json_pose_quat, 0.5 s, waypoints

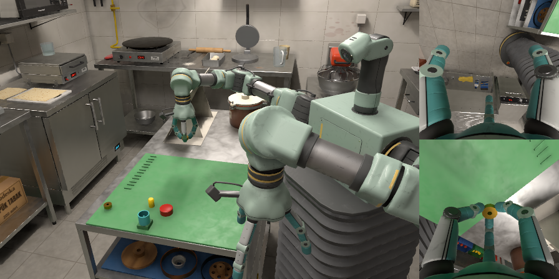R 386 -532 156, 1 0 -100, -37 -93 0, 23, tips 0 -18 146, 18 10 146, -17 10 146. L 490 235 303, 0 0 -100, 0 -100 0, 142, tips 0 82 147, 71 -41 147, -71 -41 147. Base. Camera 753 643 779, -33 -82 -46, -92 39 -3
{"right": {"position": [0.386, -0.532, 0.156], "rotation": [0.001, 0.982, -0.189, 0.005], "gripper": 0.023, "thumb": [0.000, -0.018, 0.146], "index": [0.018, 0.010, 0.146], "middle": [-0.017, 0.010, 0.146]}, "left": {"position": [0.490, 0.235, 0.303], "rotation": [0.000, 1.000, 0.000, 0.000], "gripper": 0.142, "thumb": [0.000, 0.082, 0.147], "index": [0.071, -0.041, 0.147], "middle": [-0.071, -0.041, 0.147]}, "base": [0.000, 0.000, 0.000]}

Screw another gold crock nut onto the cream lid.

{"right": {"position": [0.214, -0.658, 0.180], "rotation": [-0.002, 0.957, -0.289, 0.000], "gripper": 0.008, "thumb": [0.000, -0.006, 0.140], "index": [0.003, 0.001, 0.138], "middle": [-0.001, 0.001, 0.137]}, "left": {"rotation": [0.001, 1.000, 0.000, 0.000]}}
